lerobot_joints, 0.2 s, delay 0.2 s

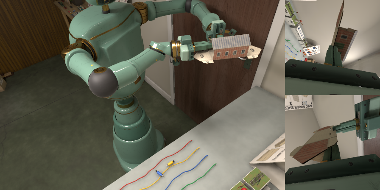R joints 104 28 -101 121 18 -68 -57, 522 37 1321, 83 55 0, -55 83 5, 1. L joints 88 53 -86 107 -18 4 13, 560 88 1297, 55 -84 -1, 1 0 100, 1. Torso joints 435. Base. Camera 726 -659 1737, -48 56 -68, 83 55 -13
{"right_j1.pos": 104.5, "right_j2.pos": 28.0, "right_j3.pos": -100.9, "right_j4.pos": 120.6, "right_j5.pos": 18.2, "right_j6.pos": -68.2, "right_j7.pos": -56.8, "right_grip.pos": 1, "left_j1.pos": 87.6, "left_j2.pos": 53.3, "left_j3.pos": -85.9, "left_j4.pos": 106.5, "left_j5.pos": -18.5, "left_j6.pos": 4.4, "left_j7.pos": 13.1, "left_grip.pos": 1, "t1.pos": 435.4, "forward.pos": 0.0, "left.pos": 0.0, "turn_left.pos": 0.0}

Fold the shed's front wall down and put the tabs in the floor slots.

{"right_j1.pos": 104.1, "right_j2.pos": 28.5, "right_j3.pos": -101.1, "right_j4.pos": 120.4, "right_j5.pos": 16.8, "right_j6.pos": -67.0, "right_j7.pos": -56.8, "right_grip.pos": 0, "left_j1.pos": 87.6, "left_j2.pos": 53.0, "left_j3.pos": -85.9, "left_j4.pos": 106.5, "left_j5.pos": -18.2, "left_j6.pos": 4.1, "left_j7.pos": 13.4, "left_grip.pos": 0, "t1.pos": 435.4, "forward.pos": 0.0, "left.pos": -0.1, "turn_left.pos": 0.0}
